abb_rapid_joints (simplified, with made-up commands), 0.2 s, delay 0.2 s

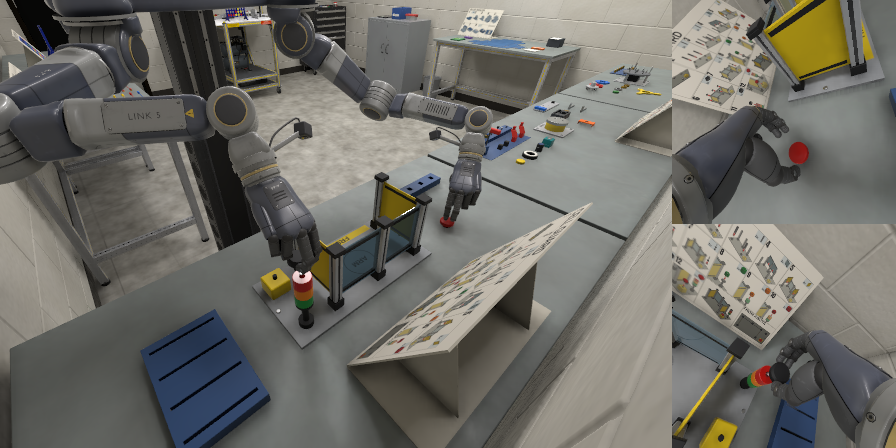R joints 37 82 -91 99 48 -73 66, 546 -116 200, -1 0 -100, 100 1 -1, 28, tips 15 25 124, 24 68 125, 6 67 125, -10 42 57, -22 42 51. L joints 55 55 -56 48 79 -80 -82, 540 389 59, 0 0 -100, -50 86 0, 56, tips 15 -12 125, 24 -82 126, 6 -82 125, -10 -40 66, -22 -39 60. Torso joints 630. Base. Camera 875 -306 568, -60 50 -63, 64 77 0
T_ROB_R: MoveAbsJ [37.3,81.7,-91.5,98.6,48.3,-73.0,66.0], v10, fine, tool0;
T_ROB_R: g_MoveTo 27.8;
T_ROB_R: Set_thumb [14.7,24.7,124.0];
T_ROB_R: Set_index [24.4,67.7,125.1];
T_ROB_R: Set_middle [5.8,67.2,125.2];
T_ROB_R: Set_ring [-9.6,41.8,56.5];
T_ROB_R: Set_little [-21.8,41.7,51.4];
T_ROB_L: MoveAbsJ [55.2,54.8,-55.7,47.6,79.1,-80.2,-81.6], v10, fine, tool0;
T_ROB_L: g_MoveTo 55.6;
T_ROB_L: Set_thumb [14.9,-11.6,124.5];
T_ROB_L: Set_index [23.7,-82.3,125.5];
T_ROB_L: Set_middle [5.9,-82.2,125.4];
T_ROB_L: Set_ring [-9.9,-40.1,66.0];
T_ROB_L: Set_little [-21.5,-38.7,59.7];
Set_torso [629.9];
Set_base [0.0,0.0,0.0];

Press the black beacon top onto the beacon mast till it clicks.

T_ROB_R: MoveAbsJ [36.8,79.9,-92.9,97.5,46.0,-71.6,66.6], v40, fine, tool0;
T_ROB_R: g_MoveTo 12.9;
T_ROB_R: Set_thumb [16.1,43.2,119.0];
T_ROB_R: Set_index [22.7,57.4,122.4];
T_ROB_R: Set_middle [5.7,57.7,122.1];
T_ROB_R: Set_ring [-10.6,42.7,55.6];
T_ROB_R: Set_little [-21.2,40.9,51.9];
T_ROB_L: MoveAbsJ [55.2,54.9,-55.6,47.5,79.1,-80.2,-81.6], v10, fine, tool0;
T_ROB_L: g_MoveTo 55.8;
T_ROB_L: Set_thumb [14.9,-11.4,124.5];
T_ROB_L: Set_index [23.7,-82.6,124.8];
T_ROB_L: Set_middle [5.9,-82.0,125.3];
T_ROB_L: Set_little [-21.3,-38.6,59.7];
Set_base [0.1,0.0,0.0];
